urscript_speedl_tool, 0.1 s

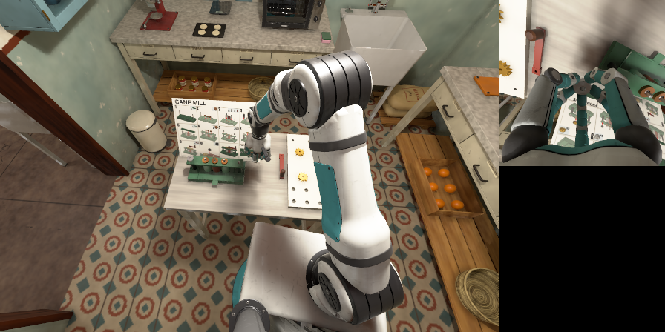R 39 794 509, 0 100 0, -81 0 58, 24, tips 0 -19 146, 20 -6 146, 12 17 147, -12 16 146, -18 -6 146. Base. Camera 926, 0 87 50, 100 0 0

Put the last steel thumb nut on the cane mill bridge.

speedl(in_tool([0.107, 0.150, -0.013, 0.05, -0.03, -0.82]), a=5)
rq_move(240)
set_thumb([0.000, 0.000, 0.000])
set_index([0.000, 0.000, 0.000])
set_middle([0.000, 0.000, 0.000])
set_ring([0.000, 0.000, 0.000])
set_little([0.000, 0.000, 0.000])
set_base([0.000, 0.000, 0.00])
